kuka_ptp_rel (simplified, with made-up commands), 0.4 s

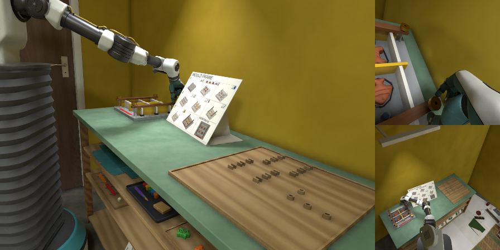R joints 4 64 61 72 -43 -11, 390 -713 875, -1 -1 -100, 95 -31 0, 20, tips 15 22 124, 15 71 125, 6 43 74, -10 41 65, -21 40 59. Torso joints 395. Base. Camera -1048 -720 1126, 96 -5 -27, -4 -100 5

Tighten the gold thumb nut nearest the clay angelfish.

PTP_REL {A1 1.54, A2 -0.21, A3 -1.53, A4 1.63, A5 -1.27, A6 -3.80}
GRIP(20.3)
SET_little({little_x 0.3, little_y -0.1, little_z 1.5})
